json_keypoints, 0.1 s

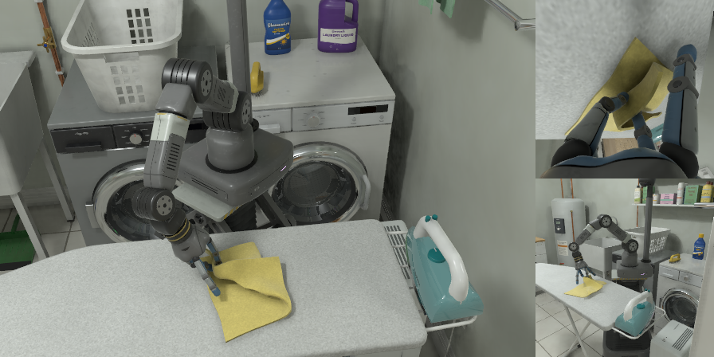R 239 -315 915, 27 33 -90, 57 70 43, 0, tips 0 -1 124, 85 0 118, 0 13 129, -77 0 122. Camera 891 -880 1816, -51 61 -61, 78 63 -3
{"arm": {"points": [207.5, -355.3, 1023.3, 233.6, -322.4, 910.4, 245.2, -308.0, 919.2], "thumb": [0.0, -1.1, 124.0], "index": [84.6, 0.0, 117.8], "middle": [0.0, 12.8, 129.2], "ring": [-76.8, 0.0, 121.7]}}

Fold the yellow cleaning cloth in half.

{"arm": {"points": [207.4, -354.6, 1023.4, 233.5, -322.0, 910.5, 244.9, -307.9, 919.0], "thumb": [0.0, 15.9, 112.8], "index": [84.8, 0.0, 117.9], "middle": [0.0, -21.1, 108.7], "ring": [-76.5, 0.0, 121.8]}}
